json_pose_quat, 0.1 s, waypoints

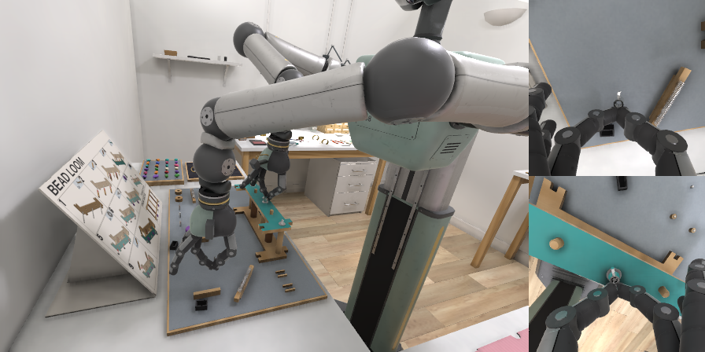R 389 -128 130, 4 -9 -100, 46 -88 10, 0, tips 0 -6 143, 23 84 143, 0 3 145, -23 78 145. L 600 36 69, 0 0 -100, -91 41 0, 0, tips 0 6 144, 23 -77 145, 0 -3 145, -23 -77 145. Camera 720 466 456, -43 -82 -37, -90 43 9
{"right": {"position": [0.389, -0.128, 0.130], "rotation": [0.048, 0.971, 0.236, 0.010], "gripper": 0.000, "thumb": [0.000, -0.006, 0.143], "index": [0.023, 0.084, 0.143], "middle": [0.000, 0.003, 0.145], "ring": [-0.023, 0.078, 0.145]}, "left": {"position": [0.600, 0.036, 0.069], "rotation": [0.001, -0.541, 0.841, 0.000], "gripper": 0.000, "thumb": [0.000, 0.006, 0.144], "index": [0.023, -0.077, 0.145], "middle": [0.000, -0.003, 0.145], "ring": [-0.023, -0.077, 0.145]}}

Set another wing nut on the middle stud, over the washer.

{"right": {"position": [0.387, -0.124, 0.129], "rotation": [0.049, 0.991, 0.122, 0.004], "thumb": [0.000, 0.001, 0.140], "index": [0.023, 0.089, 0.140], "middle": [0.000, -0.009, 0.139], "ring": [-0.023, 0.077, 0.145]}, "left": {"position": [0.599, 0.036, 0.069], "thumb": [0.000, -0.002, 0.140], "index": [0.023, -0.078, 0.145], "middle": [0.000, 0.008, 0.139]}}
